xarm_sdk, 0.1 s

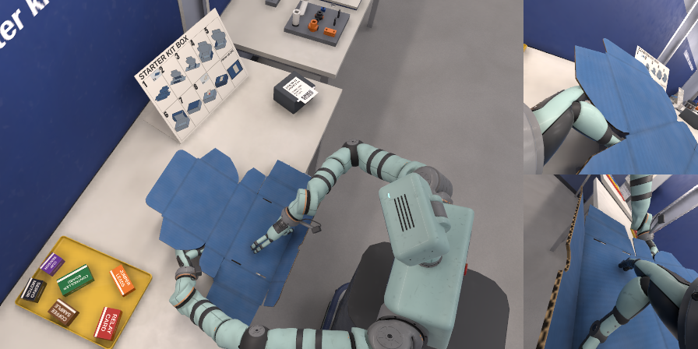R 492 -9 803, 12 2 -99, 57 81 9, 81, tips 13 -31 89, 17 110 90, 4 113 88. L 710 92 852, -18 -94 -27, -98 19 -1, 81, tips 9 9 103, 18 -89 104, 3 -90 105. Base. Camera 321 509 2137, 19 -47 -86, -92 -38 0
right.set_servo_cartesian([491.9, -8.8, 802.6, 174.7, 5.0, 144.4])
right.set_gripper_position(850)
right.move_thumb(13.2, -31.1, 89.1)
right.move_index(17.4, 110.3, 89.8)
right.move_middle(3.8, 113.2, 87.9)
left.set_servo_cartesian([709.7, 91.5, 852.0, -178.6, -74.1, -102.2])
left.set_gripper_position(850)
left.move_thumb(9.2, 9.2, 103.3)
left.move_index(17.8, -89.2, 104.2)
left.move_middle(3.5, -89.6, 105.3)
base.move(0.0, 0.0, 0.0)

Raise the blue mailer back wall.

right.set_servo_cartesian([493.3, -8.3, 796.0, 178.6, 0.8, 144.6])
right.move_thumb(13.1, -31.0, 89.5)
right.move_index(17.3, 110.2, 89.9)
right.move_middle(3.7, 110.0, 92.3)
left.set_servo_cartesian([709.8, 90.9, 850.6, -179.4, -74.0, -101.3])
left.move_thumb(15.2, 11.2, 103.3)
left.move_index(17.8, -89.3, 104.5)
left.move_middle(3.5, -89.2, 105.1)
